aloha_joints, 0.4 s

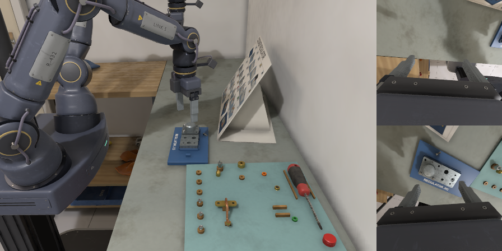R joints -36 45 -2 83 -17 64 16, 461 44 967, 0 0 -100, 47 -88 0, 88. L joints 12 11 -5 80 -18 83 -16, 424 416 1102, 0 0 -100, 0 -100 0, 110. Torso joints 505. Base. Camera 498 -761 1350, -4 88 -47, 100 2 -4
[0.211, 0.195, -0.096, 1.392, -0.316, 1.453, -0.283, 1.00, -0.623, 0.791, -0.031, 1.450, -0.294, 1.117, 0.273, 0.80, 0.505, 0.000, 0.000, 0.000]

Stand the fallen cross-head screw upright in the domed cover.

[0.211, 0.195, -0.096, 1.392, -0.317, 1.453, -0.283, 1.00, -0.555, 0.780, 0.036, 1.478, -0.352, 1.109, -0.014, 0.80, 0.505, 0.000, 0.000, -0.001]
